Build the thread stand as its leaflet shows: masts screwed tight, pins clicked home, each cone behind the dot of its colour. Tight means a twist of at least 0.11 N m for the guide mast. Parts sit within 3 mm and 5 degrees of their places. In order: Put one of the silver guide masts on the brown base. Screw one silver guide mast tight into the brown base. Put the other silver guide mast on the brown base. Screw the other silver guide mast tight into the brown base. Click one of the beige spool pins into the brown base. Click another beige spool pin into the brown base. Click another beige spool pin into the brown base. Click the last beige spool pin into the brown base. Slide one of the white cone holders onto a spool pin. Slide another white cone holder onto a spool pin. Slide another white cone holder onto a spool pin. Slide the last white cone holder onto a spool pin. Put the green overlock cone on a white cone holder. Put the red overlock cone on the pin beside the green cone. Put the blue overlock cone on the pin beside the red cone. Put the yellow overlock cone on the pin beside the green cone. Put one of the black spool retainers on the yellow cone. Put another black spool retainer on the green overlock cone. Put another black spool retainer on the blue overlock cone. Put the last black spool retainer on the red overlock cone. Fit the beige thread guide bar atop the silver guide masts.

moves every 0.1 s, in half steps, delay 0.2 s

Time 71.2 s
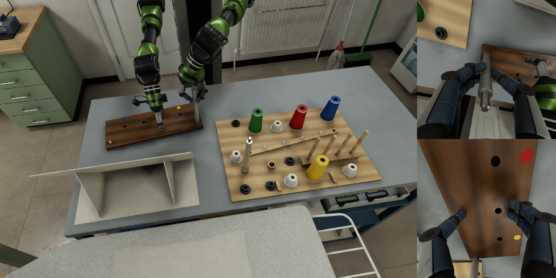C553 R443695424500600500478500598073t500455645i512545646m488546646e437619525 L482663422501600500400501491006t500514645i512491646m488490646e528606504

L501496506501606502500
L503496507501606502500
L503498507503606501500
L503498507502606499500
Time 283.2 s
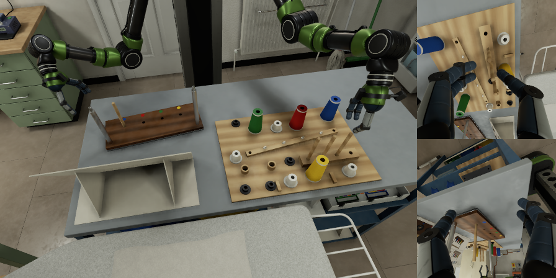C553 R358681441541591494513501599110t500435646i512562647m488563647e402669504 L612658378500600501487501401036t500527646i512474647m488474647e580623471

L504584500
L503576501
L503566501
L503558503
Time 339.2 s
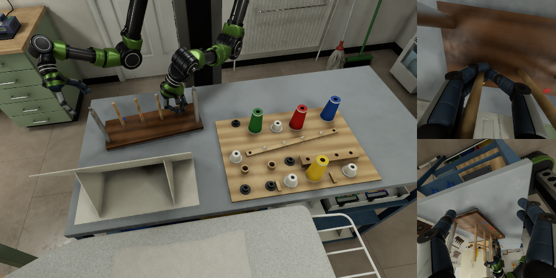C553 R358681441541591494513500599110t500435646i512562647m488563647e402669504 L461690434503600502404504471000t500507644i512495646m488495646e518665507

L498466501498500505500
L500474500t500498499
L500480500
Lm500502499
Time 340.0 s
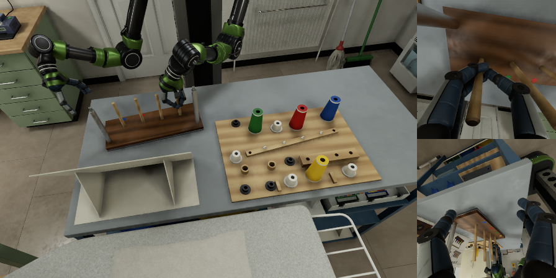C553 R358681441541591494513501599110t500435646i512562647m488563647e402669504 L460683434500600501404500471000t500506644i512496646m488496646e518664506

L506496504t500502501i500498500m500498500
L509492505t500513502i500487501m500487501
L511488506t500506501i500494500m500494500
L514480507t500511500i500486500m500486500
L514470507t500514500i500480500m500480500
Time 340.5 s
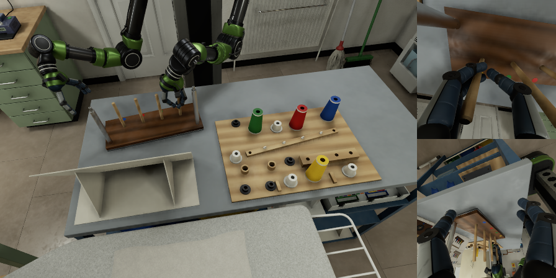C553 R358681441541591494513501599110t500435646i512562647m488563647e402669504 L461682434500600501404500471008t500514646i512489646m488489646e518664506

L510448508t500514500i500477499m500478499
L505428511i500480499m500480499
L499416518i500496500m500496500
L496412524i500504501m500504501
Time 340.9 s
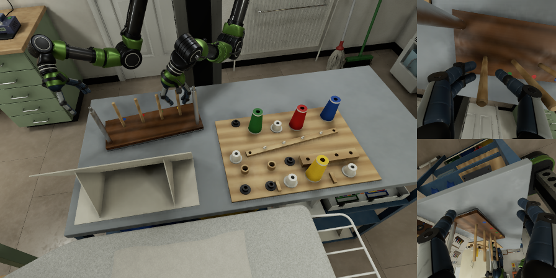C553 R358681441541591494513501599110t500435646i512562647m488563647e402669504 L462676435500600500404500471042t500527646i512468646m488469646e518663505

L498436521
L500464515i500505501
L503488507m500502500
Li500501500
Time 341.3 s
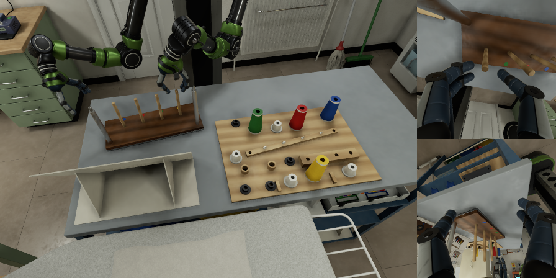C553 R358681441541591494513501599110t500435646i512562647m488563647e402669504 L462664438500600500404500471039t500528646i512472647m488472647e515660502

hold
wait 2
L503488507497500499500
L508478514493500499500t500501500i500499500
L516466521489500496500
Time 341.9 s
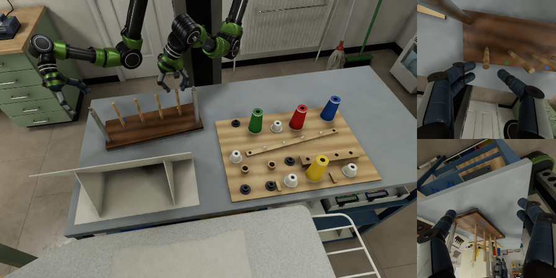C553 R358681441541591494513501599110t500435646i512562647m488563647e402669504 L462664438500600501404500471039t500528646i512473647m488472647e515660502

L525464526487498495500t500501500i500499500m500499500
L541466527484498494500i500499500
L558472526482496495500t500501500i500498500m500498500
L580478525479494492500
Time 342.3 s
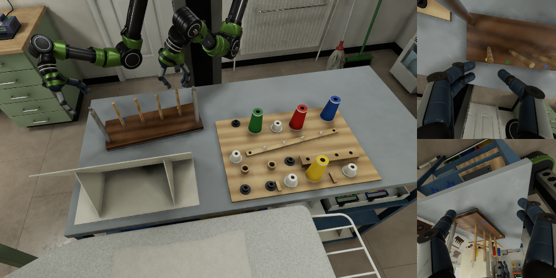C553 R358681441541591494513501599110t500435646i512562647m488563647e402669504 L465658441502600493404500471040t500529646i512472647m488472647e515661504

L594484523476492491500t500502500m500498500
L602488517473490490500m500499500
L601490504473490490500i500499500m500499500
L599492486475488489500t500501500
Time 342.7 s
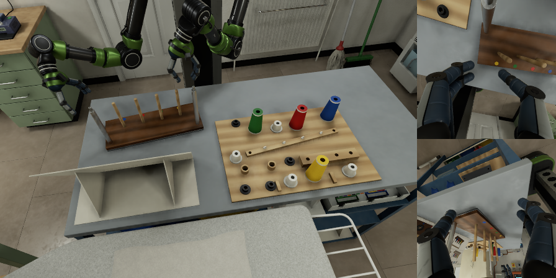C553 R358681441541591494513501599110t500435646i512562647m488563647e402669504 L479655445507598480406500467043t500531646i512470647m488470647e521667510

L595496463478488490500t500501500i500498500m500499500
L595498448478488490500t500501500i500499500m500499500
L594500437478488490500t500501500i500499500m500498500
L594502435477488488500t500501500i500499500
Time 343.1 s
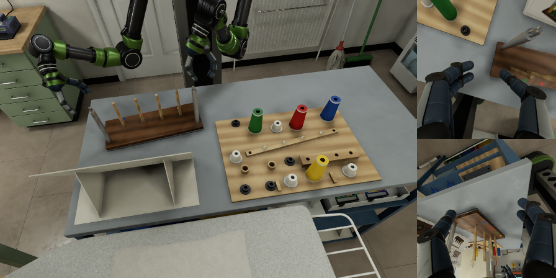C553 R358681441541591494513501599110t500435646i512562647m488563647e402669504 L495654440514594468408500461045t500532646i512469647m488469647e527670513

L587502431477488488500m500499500
L572508427477488488500
L555516422480486489500
L533528413480486489500
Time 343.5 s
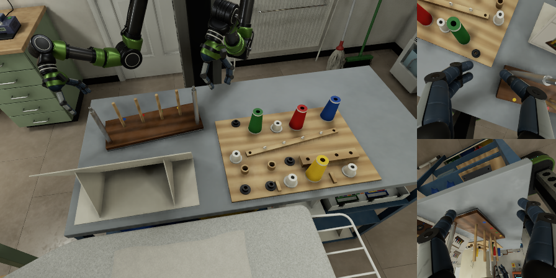C553 R358681441541591494513501599110t500435646i512562647m488563647e402669504 L509655429521589459411500455047t500532646i512468647m488468647e532671513

L517534407482486489500
L505538401481486487500
L500540399481486487500
L500542399480486489500
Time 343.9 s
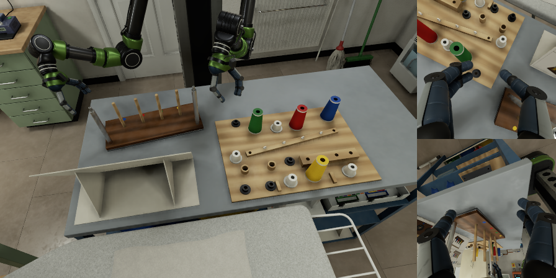C553 R358681441541591494513501599110t500435646i512562647m488563647e402669504 L515659414530583452415501448047t500533646i512468647m488468647e533670511

L501546401481486491500
L505554410483488492500
L507566420489492494500
L512576431492496497500
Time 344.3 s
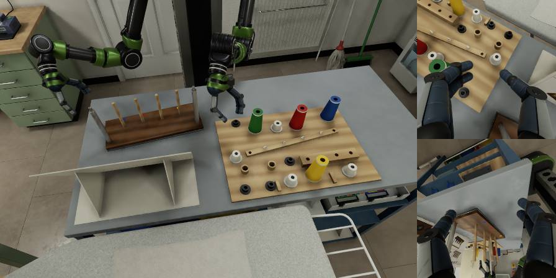C553 R358681441541591494513501599110t500435646i512562647m488563647e402669504 L515666397539576448419501441047t500533646i512468647m488468647e531668507

L515584441
L515584451
L513578461
L510568473
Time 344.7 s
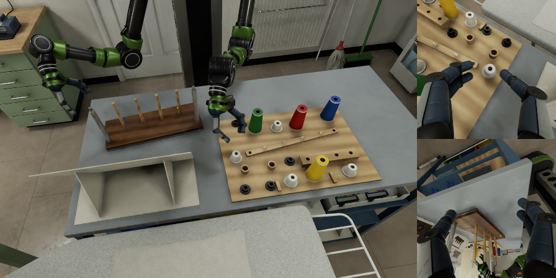C553 R358681441541591494513501599110t500435646i512562647m488563647e402669504 L518679385543573446421501438047t500533646i512468647m488468647e531666505

L506560484
L504552494
L503544497
L502530499
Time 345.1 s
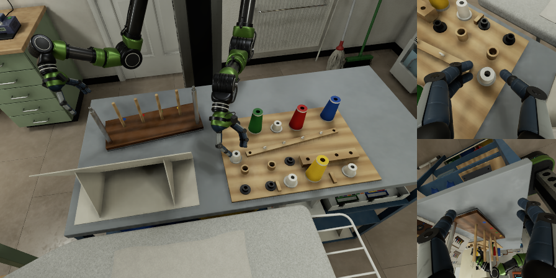C553 R358681441541591494513501599110t500435646i512562647m488563647e402669504 L519690380542572446421500439047t500533646i512468647m488468647e532666504

hold
hold
hold
hold
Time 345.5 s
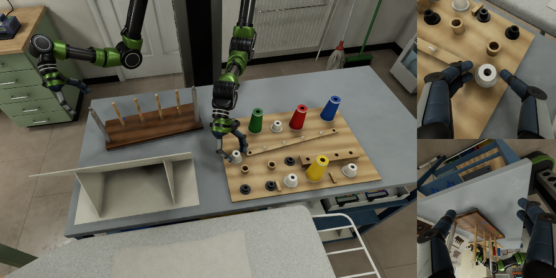C553 R358681441541591494513501599110t500435646i512562647m488563647e402669504 L519696380542572445421500439047t500533646i512468647m488468647e532666504

L500498504t500495500i500505500m500505500
L498498505
Lt500495500i500505500m500505500
Lt500495500i500505500m500505500
Lt500495500i500505500m500505500
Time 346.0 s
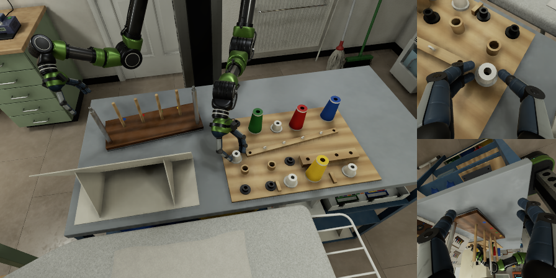C553 R358681441541591494513501599110t500435646i512562647m488563647e402669504 L519696380542572445421500439038t500528646i512473647m488473647e532666504

Lt500495500i500505500m500505500
Lt500495500i500505500m500505500
Lt500495500i500505500m500505500
Lt500500499i500505500m500501500
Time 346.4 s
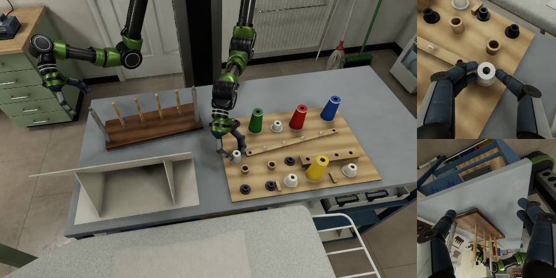C553 R358681441541591494513501599110t500435646i512562647m488563647e402669504 L519696380542572445421500439027t500522646i512479647m488478647e532666504

Lt500498499i500501499m500502499
Lt500494498i500503499m500504499
Lt500491498i500504499m500505499
Li500504499m500505499
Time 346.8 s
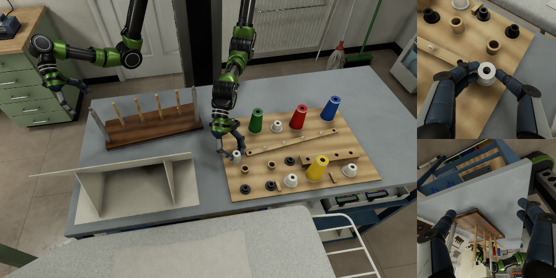C553 R358681441541591494513501599110t500435646i512562647m488563647e402669504 L519696380542572445421500439026t500522645i512480647m488479647e532666504

Lt500493498i500505498
Lt500494498m500506498
hold
hold
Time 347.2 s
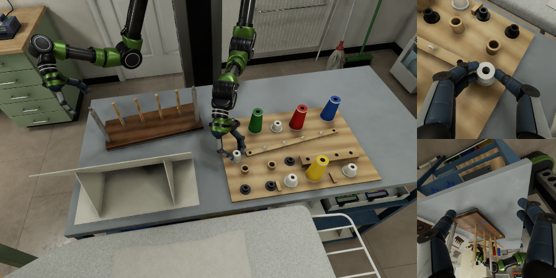C553 R358681441541591494513501599110t500435646i512562647m488563647e402669504 L519696380542572445421500439025t500521645i512480646m488478647e532666504

hold
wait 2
L501484502
L501470502
L502454504
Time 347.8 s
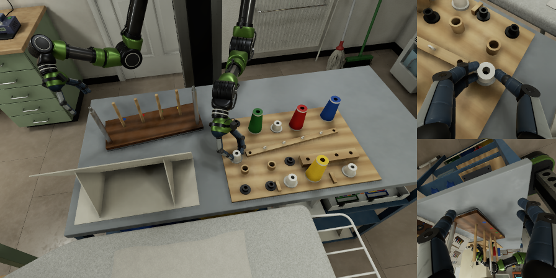C553 R358681441541591494513501599110t500435646i512562647m488563647e402669504 L519695380542572446421500439025t500521645i512480646m488479647e532666504

L502448508500502500500
L504442518500504500500
L505438531500506500500i500505499m500502500
L507434549500508500500
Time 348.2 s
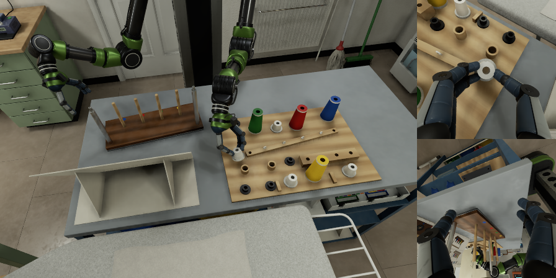C553 R358681441541591494513501599110t500435646i512562647m488563647e402669504 L519688381542572445420500439020t500518644i512481646m488482646e532666504

L505432564503510501500
L505430579503514501500t500496499
L502428587503516501500
L494432593502516499500
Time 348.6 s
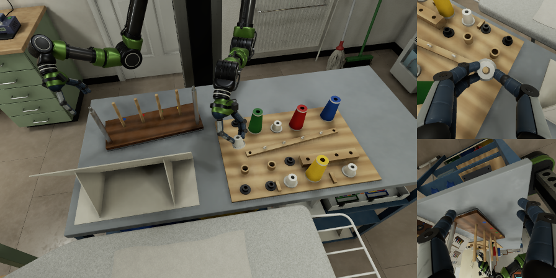C553 R358681441541591494513501599110t500435646i512562647m488563647e402669504 L519675392537573443416500445020t500518644i512481646m488482646e534669509

L485434597502516499500
L474438598500516500500
L471440599500518500500
L466444599500518500500
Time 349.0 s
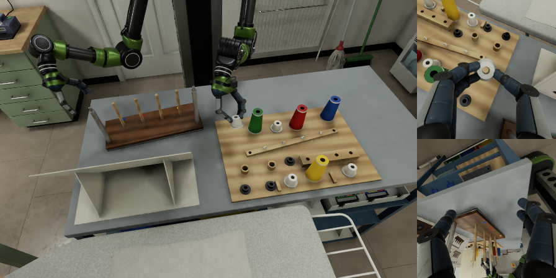C553 R358681441541591494513501599110t500435646i512562647m488563647e402669504 L517665405532573440412500452020t500518644i512481646m488482646e535672516

L463446598502518499500
L458452596503518501500
L452456592503518501500
L440466591502520499500
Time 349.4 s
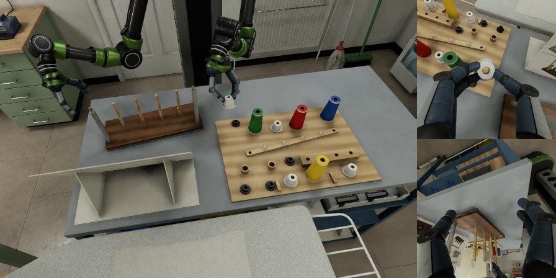C553 R358681441541591494513501599110t500435646i512562647m488563647e402669504 L509656423525573437407500463020t500518644i512481646m488482646e535674522

L428474588500522500500
L419484583500524500500
L415490574501522502500
L410494554503518501500
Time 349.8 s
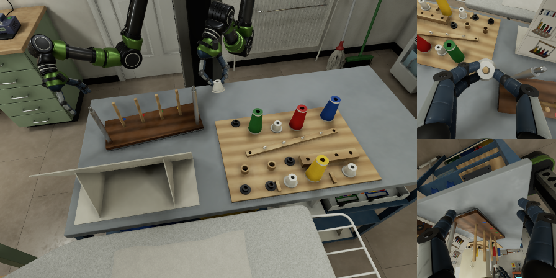C553 R358681441541591494513501599110t500435646i512562647m488563647e402669504 L497652437517573434403500475020t500518644i512481646m488482646e533676527

L404496531503514501500
L397496505
L392496490
L388498481
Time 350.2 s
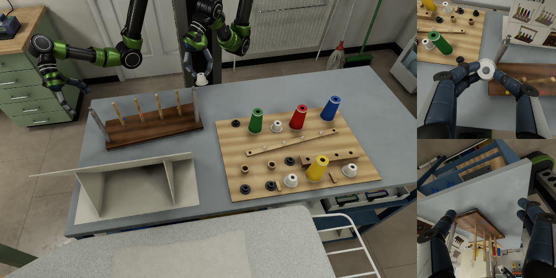C553 R358681441541591494513501599110t500435646i512562647m488563647e402669504 L481651441512574434402500482020t500518644i512481646m488482646e528675527

L387498479
L386500477
L386500477
L386500477498502501500
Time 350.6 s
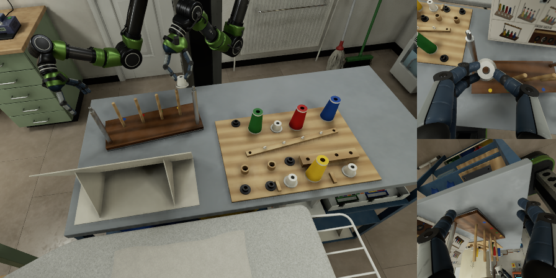C553 R358681441541591494513501599110t500435646i512562647m488563647e402669504 L464651437512574434402501482020t500518644i512481646m488482646e517670522

L389498478
L388498476
L390498476
L389500474
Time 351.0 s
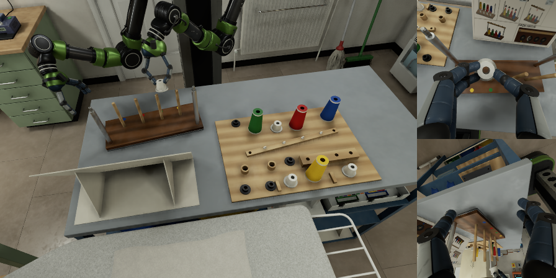C553 R358681441541591494513501599110t500435646i512562647m488563647e402669504 L443651432512574434402501483020t500518644i512481646m488482646e507664517

L391502473
L397502472
L404502473i500506498m500503499
L414502475
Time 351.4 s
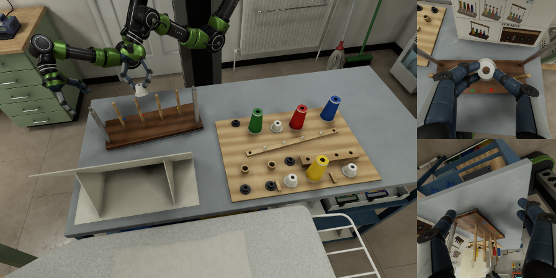C553 R358681441541591494513501599110t500435646i512562647m488563647e402669504 L425652427512574434402501483020t500518644i512481646m488482646e496656513

L421504477
L431504479
L441504481
L451504485
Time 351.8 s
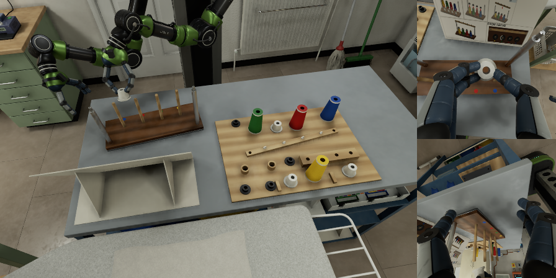C553 R358681441541591494513501599110t500435646i512562647m488563647e402669504 L411653423512574434402501483019t500518644i512482646m488482646e487647509

L462504489
L476508496
L488514499
L498516501
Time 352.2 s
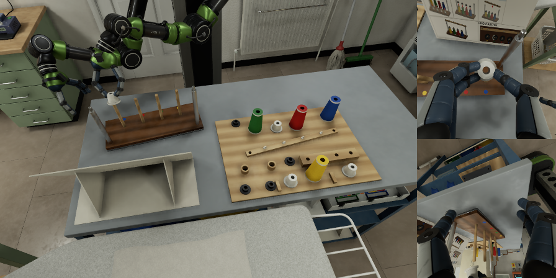C553 R358681441541591494513501599110t500435646i512562647m488563647e402669504 L405654420512574434401500483019t500518644i512482646m488482646e483642507

L501512502
L501506502
L502504504
hold
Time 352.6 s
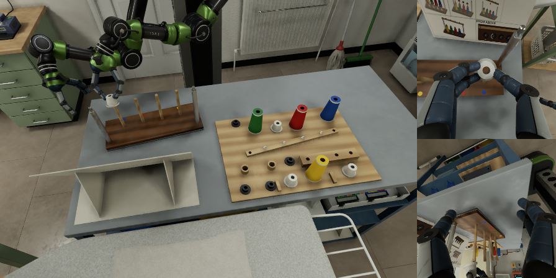C553 R358681441541591494513501599110t500435646i512562647m488563647e402669504 L405656420512574433401500483019t500518644i512482646m488482646e483642507

hold
hold
hold
L502496504510500502500
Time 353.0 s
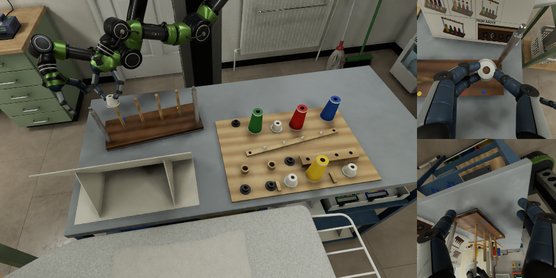C553 R358681441541591494513501599110t500435646i512562647m488563647e402669504 L405656420511574433401500483019t500518644i512482646m488482646e483642508

L502492505517500503500
L502488505527500505500
L502488505532500507500
L502490505534500507500
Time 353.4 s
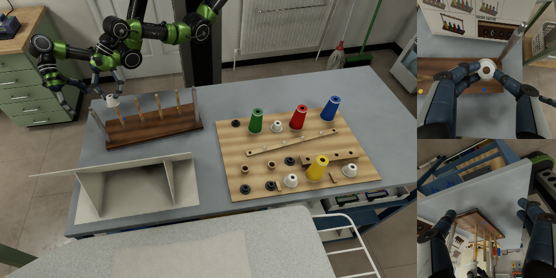C553 R358681441541591494513501599110t500435646i512562647m488563647e402669504 L405656421510579439401500483019t500519645i512482646m488482646e483640506

L502494505529500506500
L502496504520500504500
hold
hold
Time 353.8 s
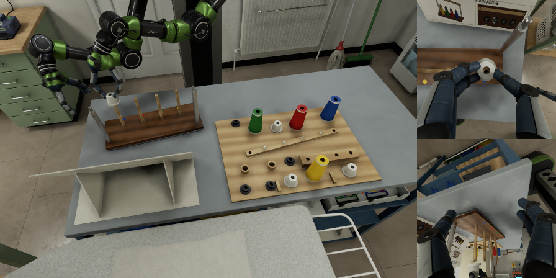C553 R358681441541591494513501599110t500435646i512562647m488563647e402669504 L405656422507589454401499483019t500519645i512482646m488482646e482636501

L502500504
L502500504
hold
hold
L500498504503500501500
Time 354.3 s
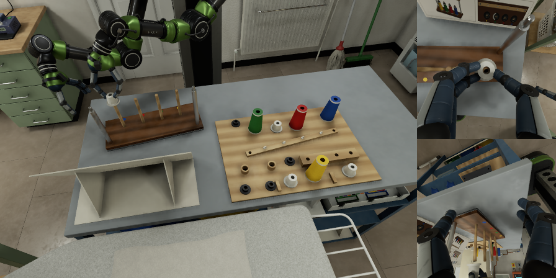C553 R358681441541591494513501599110t500435646i512562647m488563647e402669504 L404656422507589455401499483019t500519645i512482646m488482646e482635501

L499500507503500503500
L499500507503500503500
hold
L502500504
hold
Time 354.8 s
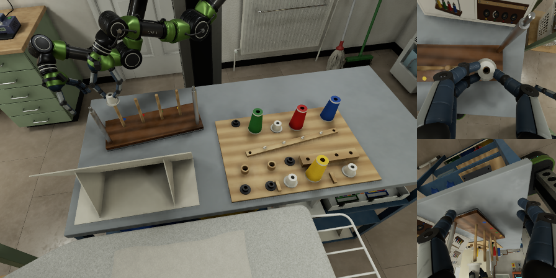C553 R358681441541591494513501599110t500435646i512562647m488563647e402669504 L404656422506590457401498483019t500519645i512482646m488482646e482635501

hold
L500500504
hold
L500504504
L501506502
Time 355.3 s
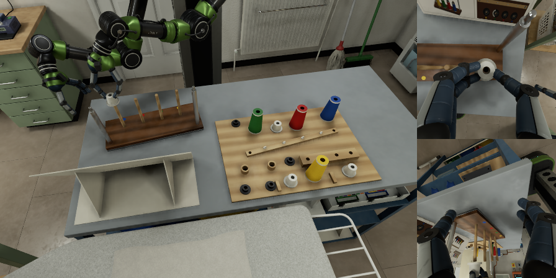C553 R358681441541591494513501599110t500435646i512562647m488563647e402669504 L404656423506590457401498483019t500519645i512482646m488482646e482635501

L503510501
L503512501
L503512503
L503512503
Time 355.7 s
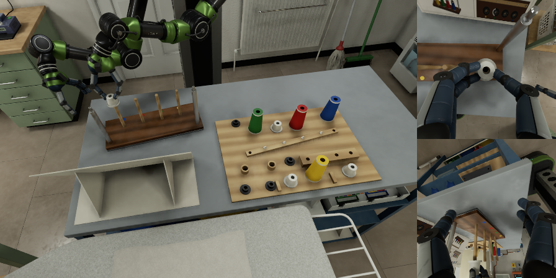C553 R358681441541591494513501599110t500435646i512562647m488563647e402669504 L404658422506590457401498483019t500519645i512482646m488482646e482636501

L502510504
L502508504
hold
hold
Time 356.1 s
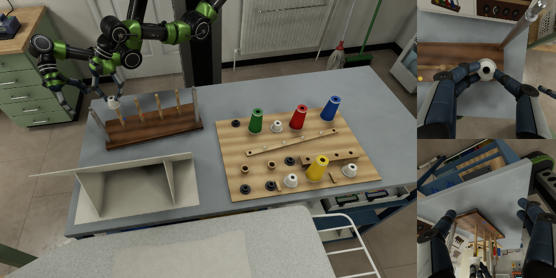C553 R358681441541591494513501599110t500435646i512562647m488563647e402669504 L404660422506590457401498483019t500519645i512482646m488482646e483636501

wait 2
L503506501
L503516501
L504530500
L504540500496500500500
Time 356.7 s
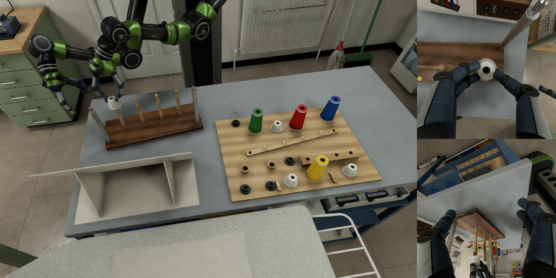C553 R358681441541591494513501599110t500435646i512562647m488563647e402669504 L404661422506590456401498483019t500519645i512482646m488482646e483637501

L507548501487500500500
L505552502477500497500
L504556505470500496500
L502558505467500495500
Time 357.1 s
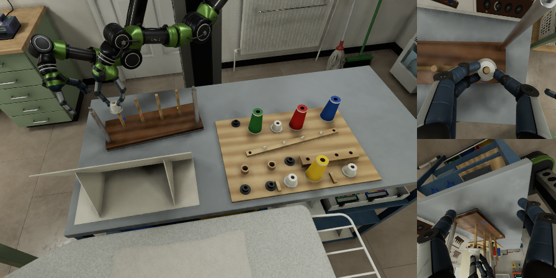C553 R358681441541591494513501599110t500435646i512562647m488563647e402669504 L404669422507587452401498483019t500519645i512482646m488482646e485641504

L503558507465500496500
L503558507465500496500
L502556505472500497500
L502554504479500498500
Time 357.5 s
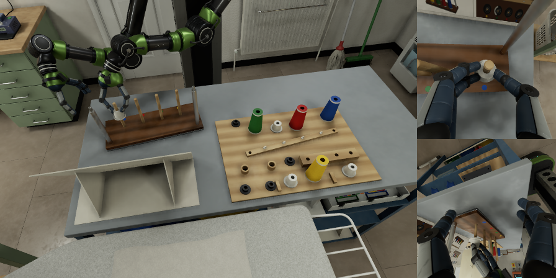C553 R358681441541591494513501599110t500435646i512562647m488563647e402669504 L405679422509576436401497483019t500519645i512482646m488482646e488648510

L501550502487500500500
L501548502
L503540501
L503532501
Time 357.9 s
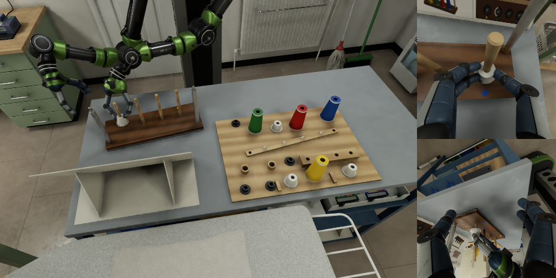C553 R358681441541591494513501599110t500435646i512562647m488563647e402669504 L405686422510570430401497483019t500519645i512482646m488482646e489651513

L503520501
hold
hold
hold
